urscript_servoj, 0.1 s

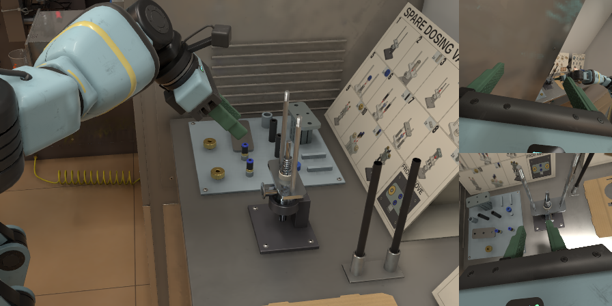R joints 98 78 -84 129 -132 70 68, 489 -371 194, 65 -11 -76, -16 -99 0, 38. L joints 64 117 -4 142 -40 17 1, 332 211 546, 70 -70 -14, -70 -71 7, 110. Torso joints 466. Base. Camera 210 -1063 646, 30 77 -56, 93 -35 2
servoj([1.7086, 1.3540, -1.4620, 2.2556, -2.3068, 1.2242, 1.1928]) # right
rq_move(167) # right
servoj([1.1257, 2.0402, -0.0745, 2.4834, -0.6997, 0.2992, 0.0159]) # left
rq_move(0) # left
set_torso([0.466])
set_base([0.000, 0.000, 0.0000])

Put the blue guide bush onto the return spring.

servoj([1.6857, 1.2109, -1.5214, 2.1282, -2.3954, 1.1837, 1.2327]) # right
servoj([1.1336, 2.0404, -0.0727, 2.4821, -0.6964, 0.3039, 0.0175]) # left
